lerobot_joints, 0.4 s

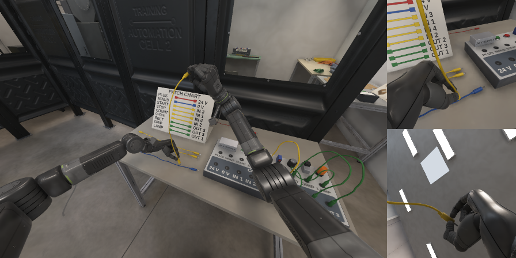R joints 64 5 -25 60 -23 56 46, 611 23 1264, 48 83 30, -58 4 81, 2, tips 18 33 107, 19 56 109, 7 45 63, -10 43 56, -22 42 51. L joints 64 44 -71 92 87 -40 22, 533 84 885, -17 -52 -84, -90 42 -8, 0, tips 15 -38 125, 16 -54 126, 6 -45 63, -10 -42 56, -22 -41 51. Torso joints 281. Base. Head 0 34. Camera 108 2 1385, 79 0 -61, 0 -100 0
{"right_j1.pos": 64.0, "right_j2.pos": 5.0, "right_j3.pos": -24.6, "right_j4.pos": 59.7, "right_j5.pos": -22.9, "right_j6.pos": 56.4, "right_j7.pos": 45.8, "right_grip.pos": 2, "right_thumb_x.pos": 18.1, "right_thumb_y.pos": 33.4, "right_thumb_z.pos": 107.5, "right_index_x.pos": 18.6, "right_index_y.pos": 55.5, "right_index_z.pos": 108.6, "right_middle_x.pos": 6.6, "right_middle_y.pos": 44.5, "right_middle_z.pos": 63.2, "right_ring_x.pos": -10.3, "right_ring_y.pos": 43.2, "right_ring_z.pos": 55.9, "right_little_x.pos": -22.1, "right_little_y.pos": 41.5, "right_little_z.pos": 50.9, "left_j1.pos": 64.2, "left_j2.pos": 43.9, "left_j3.pos": -70.7, "left_j4.pos": 91.8, "left_j5.pos": 86.5, "left_j6.pos": -39.9, "left_j7.pos": 21.7, "left_grip.pos": 0, "left_thumb_x.pos": 14.6, "left_thumb_y.pos": -37.6, "left_thumb_z.pos": 124.7, "left_index_x.pos": 16.1, "left_index_y.pos": -53.9, "left_index_z.pos": 126.2, "left_middle_x.pos": 6.2, "left_middle_y.pos": -44.8, "left_middle_z.pos": 63.0, "left_ring_x.pos": -10.0, "left_ring_y.pos": -42.2, "left_ring_z.pos": 56.0, "left_little_x.pos": -21.8, "left_little_y.pos": -41.2, "left_little_z.pos": 51.0, "t1.pos": 280.7, "forward.pos": 0.0, "left.pos": 0.0, "turn_left.pos": 0.0, "pan.pos": -0.1, "tilt.pos": 34.5}

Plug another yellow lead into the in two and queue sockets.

{"right_j1.pos": 63.6, "right_j2.pos": 16.0, "right_j3.pos": -23.6, "right_j4.pos": 68.5, "right_j5.pos": -19.0, "right_j6.pos": 61.8, "right_j7.pos": 57.1, "right_grip.pos": 0, "right_thumb_x.pos": 20.3, "right_thumb_y.pos": 50.6, "right_thumb_z.pos": 96.3, "right_index_x.pos": 21.8, "right_index_y.pos": 40.6, "right_index_z.pos": 98.9, "right_middle_x.pos": 6.6, "right_middle_y.pos": 44.4, "right_middle_z.pos": 63.6, "right_ring_x.pos": -10.4, "right_ring_y.pos": 43.5, "right_ring_z.pos": 55.6, "right_little_x.pos": -21.7, "right_little_y.pos": 41.5, "right_little_z.pos": 50.8, "left_j1.pos": 72.4, "left_j2.pos": 40.3, "left_j3.pos": -75.7, "left_j4.pos": 105.4, "left_j5.pos": 76.1, "left_j6.pos": -50.4, "left_j7.pos": 34.6, "left_grip.pos": 0, "left_thumb_x.pos": 15.8, "left_thumb_y.pos": -52.1, "left_thumb_z.pos": 119.7, "left_index_x.pos": 18.1, "left_index_y.pos": -39.7, "left_index_z.pos": 120.9, "left_middle_x.pos": 6.2, "left_middle_y.pos": -44.8, "left_middle_z.pos": 62.8, "left_ring_x.pos": -10.5, "left_ring_y.pos": -41.7, "left_ring_z.pos": 56.6, "left_little_x.pos": -21.1, "left_little_y.pos": -40.4, "left_little_z.pos": 51.7, "t1.pos": 280.2, "forward.pos": 0.0, "left.pos": -0.1, "turn_left.pos": 0.0, "pan.pos": -0.2, "tilt.pos": 34.5}
